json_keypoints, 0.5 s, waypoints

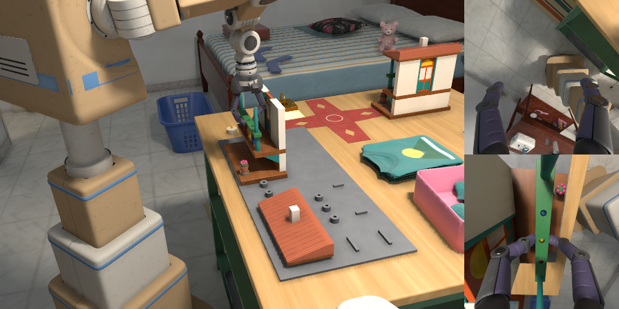R 381 -282 934, -1 0 -100, -77 64 0, 15, tips 0 -15 145, 0 17 146. L 358 309 1109, 0 0 -100, 0 -100 0, 126, tips 0 75 146, 0 -74 147. Base. Camera -569 -993 1457, 68 56 -47, 61 -79 -7
{"right": {"points": [381.9, -281.9, 1054.1, 394.8, -293.4, 934.1, 367.7, -270.7, 934.2], "thumb": [0.0, -15.4, 145.5], "index": [0.0, 16.6, 146.0]}, "left": {"points": [357.8, 308.7, 1229.0, 357.6, 235.6, 1109.1, 357.5, 381.7, 1109.0], "thumb": [0.0, 74.6, 146.0], "index": [0.0, -74.1, 146.5]}, "base": [0.0, 0.0, 0.000]}

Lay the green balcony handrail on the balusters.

{"right": {"points": [383.1, -282.0, 1051.9, 390.3, -288.7, 931.9, 374.7, -275.6, 932.0], "thumb": [0.0, 3.9, 135.7], "index": [0.0, -14.0, 131.0]}, "left": {"points": [357.8, 308.8, 1229.0, 357.7, 235.7, 1109.0, 357.6, 381.8, 1108.9]}}
